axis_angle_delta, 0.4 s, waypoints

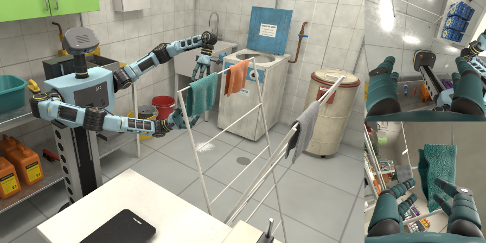R 645 147 1126, 79 17 59, -57 -12 81, 33, tips 19 -25 131, 19 25 131, -19 25 131, -19 -25 131. L 468 450 1155, 3 -33 -94, 22 -92 33, 112, tips 19 66 131, 19 -66 131, -19 -66 131, -19 66 131. Camera 1311 -775 1701, -54 69 -48, 78 63 2

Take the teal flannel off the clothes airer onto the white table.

right position: 2.3 0.1 3.5; rotation: -0.23 0.63 0.74 0.1; gripper: 3.3; thumb: 0.0 -0.1 0.0; index: 0.0 0.0 0.0; middle: 0.0 0.0 0.0; ring: 0.0 0.0 0.0
left position: 0.0 0.0 0.0
